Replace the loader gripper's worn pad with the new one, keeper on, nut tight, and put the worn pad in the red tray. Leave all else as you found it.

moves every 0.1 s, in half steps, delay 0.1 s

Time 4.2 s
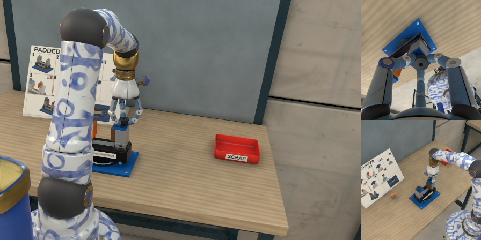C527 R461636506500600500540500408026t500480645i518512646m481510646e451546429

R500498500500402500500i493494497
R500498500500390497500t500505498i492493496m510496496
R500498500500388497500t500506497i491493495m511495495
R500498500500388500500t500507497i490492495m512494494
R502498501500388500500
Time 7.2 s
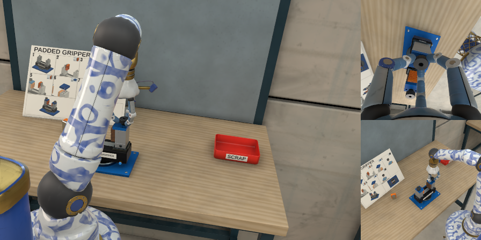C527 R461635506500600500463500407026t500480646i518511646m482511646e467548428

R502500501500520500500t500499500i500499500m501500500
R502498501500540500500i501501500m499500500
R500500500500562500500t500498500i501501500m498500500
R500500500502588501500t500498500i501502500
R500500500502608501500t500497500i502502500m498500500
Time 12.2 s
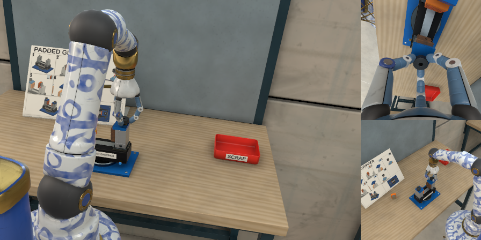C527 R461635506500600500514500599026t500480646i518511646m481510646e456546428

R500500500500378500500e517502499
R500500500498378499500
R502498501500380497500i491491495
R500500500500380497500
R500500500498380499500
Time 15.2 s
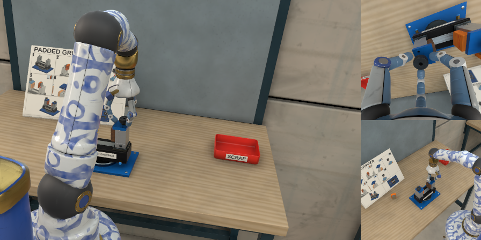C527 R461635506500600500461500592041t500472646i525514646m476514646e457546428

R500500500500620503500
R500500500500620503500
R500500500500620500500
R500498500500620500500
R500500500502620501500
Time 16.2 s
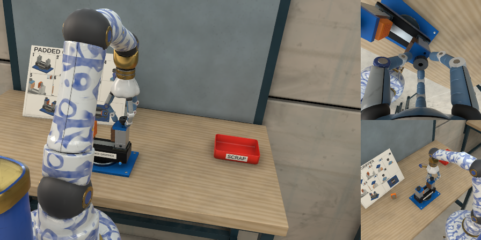C527 R461635506500600500597500474041t500471646i525514646m476514646e451546429

R500498500499620502500
R498500499502620501500
R498500499502612501500
R500498500500570500500
R502500501500526500500
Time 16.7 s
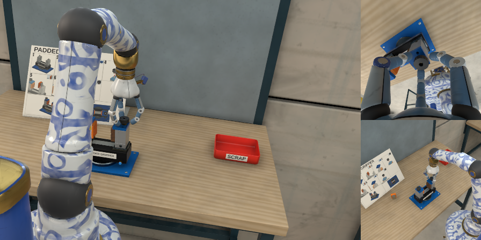C527 R461635506500600500525500403041t500471646i525515646m476514646e449546429

R500500500
hold
hold
hold
R500500500500496500500t500504500i496497500m504497500
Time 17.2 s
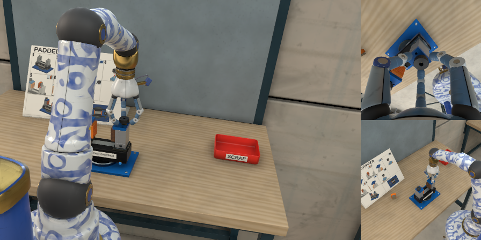C527 R461635506500600500520500402041t500471646i525514646m476514646e449546429

R500500500500490500500t500510500i491494500m509495500
R500500500500484500500t500511500i490494500m509495500
R501500498500478500500t500501500i497498499m503498499
R500500500498466499500t500502498i493496496m506497496
R500500500498450499500t500506496i489493494m511495494
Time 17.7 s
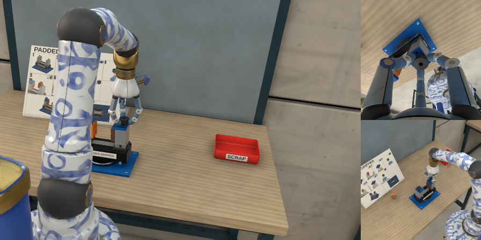C527 R461635506500600500538500408028t500478646i519512647m481510646e449546429

R502500501500422500500i491494495m509496496e514500499
R500498500500396500500i491492495m509496496
R500498500500382500500t500507498i491492495m510495496
R499498502500378500500
R500498500500380500500i491492495
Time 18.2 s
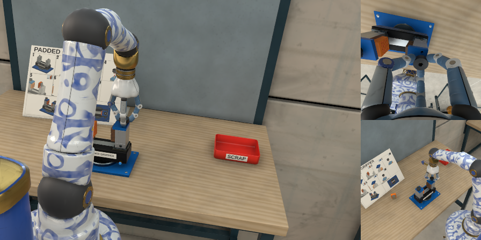C527 R461635506500600500597500476026t500479646i518511646m482510646e452546429

R500498500501380498500
R500498500500380497500
R500498500498380499500
R499498502498380499500
R500498500500380500500
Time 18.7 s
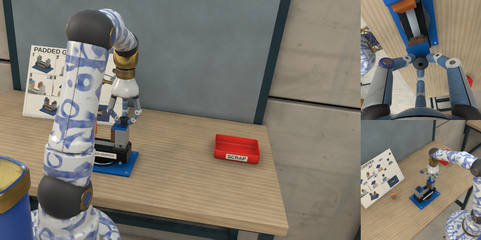C527 R461635506500600500564500577026t500479646i518511646m482510646e454546429

R500498500500380500500t500507496i492491495
R500498500498378499500
R500498500498380499500
R500498500498380499500e517502499
R501498498498380499500
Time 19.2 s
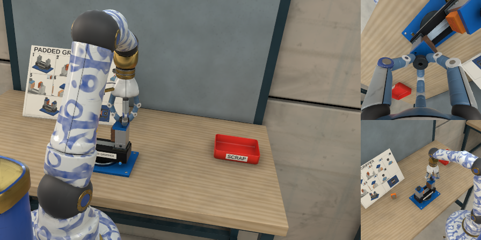C527 R461635506500600500459500591026t500478645i519510646m482510646e457546428

R501498498500380500500
R501498498500380500500
R501498498498380499500
R501498498500380497500
R501498498500378497500
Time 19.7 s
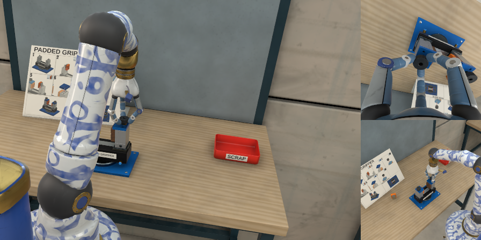C527 R461635506500600500400500503026t500479645i519510646m483510646e461547428

R501498498498380499500
R503498500498380499500e524506500
R503498500498380499500
R503498500500388500500
R502498501500430500500
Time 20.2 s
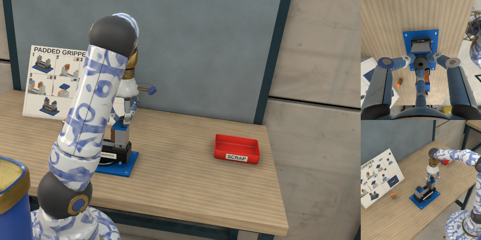C527 R461635506500600500452500412026t500479645i519510646m483510646e466548428

R502498501500474500500
hold
Ri491491495m508494496
Rt500505498i493493496m506496497
R502498501501508498500t500502499i498498499m502499499
R502498501501520498500t500499500i501500500m500501500
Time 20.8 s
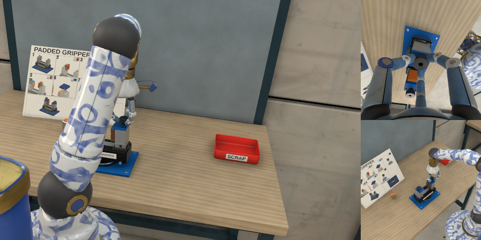C527 R461635506500600500462500407026t500479645i519510646m482510646e466548428

R502498501500540500500i501501500m499500500
R502500501502560501500t500498500i502501500m498500500
R500500500502586501500t500497500m498499500
R500500500500608500500t500497500i503502500m497500499
R500500500500618500500t500499500
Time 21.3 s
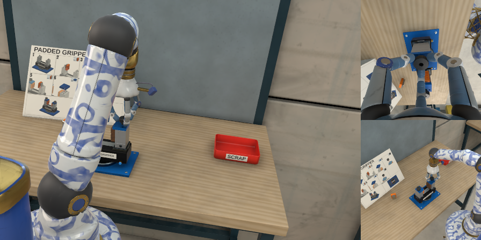C527 R461634506500600500419500441032t500476645i521511646m480512646e463547428

R500500500502620501500t500498500i503502500m497502500
R500498500502622501500t500498501m497502501
R500498500502622501500t500497501
R500500500502620501500i501501500
R500500500500618503500
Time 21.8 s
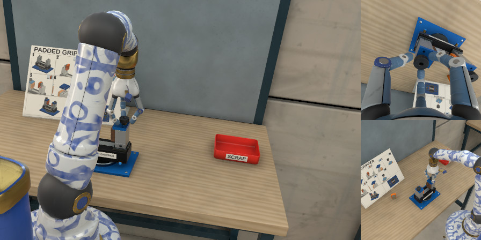C527 R461634506500600500412500548039t500472646i524513646m476514646e459547428

R500498500500620503500m499500500
R500498500500620500500
R498500499500620500500
R500500500502620501500
R500500500502620501500
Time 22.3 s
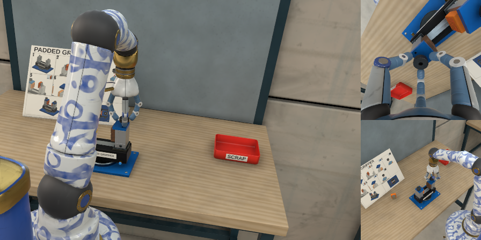C527 R461634506500600500504500600041t500472646i525514646m475514646e455546428

R500500500502620501500
R500500500502620501500
R500500500500620503500
R500500500500620503500
R500500500500620500500
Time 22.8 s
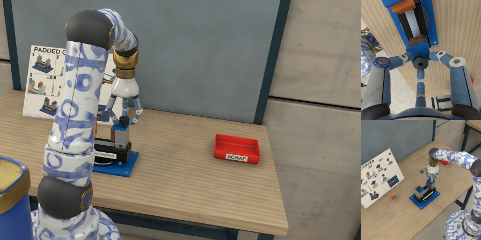C527 R461635506499600500592501539041t500472646i525514646m475514646e453546429

R500498500500620500500
R500498500502620501500
R500500500502620501500
R500500500500620500500
R500500500500620500500
